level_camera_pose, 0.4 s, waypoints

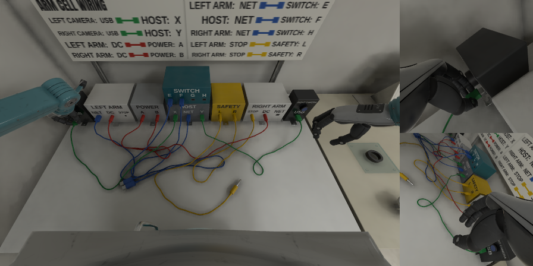R 359 374 245, 0 100 0, -77 0 64, 28, tips 16 25 124, 24 68 125, 7 69 125. L -508 496 401, -2 99 17, 100 2 -2, 11, tips 16 -33 124, 24 -60 125, 6 -60 125. Base. Head 0 55. Camera 547, 0 82 57, 100 0 0
R590593311500600500423500564028t500500500i500500500m500500500 L373624350498599517600502498011t500500500i500500500m500500500 B500500500 E500500

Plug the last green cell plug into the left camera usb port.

R590593311500600500423500564027 L374624351498599517600502498000t504476491i498514495m499508496
